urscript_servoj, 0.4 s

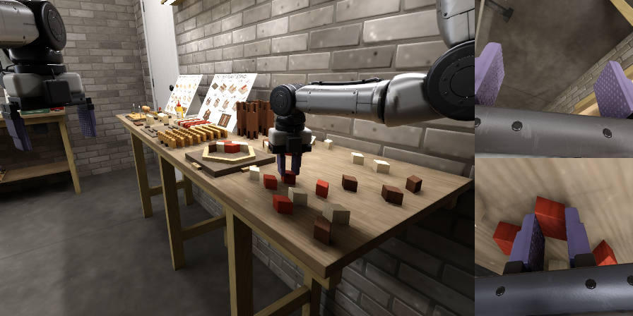R joints -20 -7 15 109 -2 -88 33, 253 -287 36, 0 0 -100, -76 -65 0, 25. L joints 39 19 -54 85 41 -96 48, 517 106 178, 0 0 -100, 0 -100 0, 94. Torso joints 775. Base. Camera 0 294 274, 55 -78 -31, -82 -57 -3
servoj([-0.3460, -0.1289, 0.2642, 1.9023, -0.0295, -1.5309, 0.5764]) # right
rq_move(188) # right
servoj([0.6798, 0.3341, -0.9464, 1.4858, 0.7241, -1.6691, 0.8328]) # left
rq_move(0) # left
set_torso([0.775])
set_base([0.000, 0.000, 0.0000])

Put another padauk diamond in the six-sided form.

servoj([-0.3254, -0.1046, 0.2467, 1.9705, -0.0194, -1.6253, 0.5383]) # right
rq_move(254) # right
servoj([0.6806, 0.3331, -0.9463, 1.4845, 0.7240, -1.6687, 0.8324]) # left
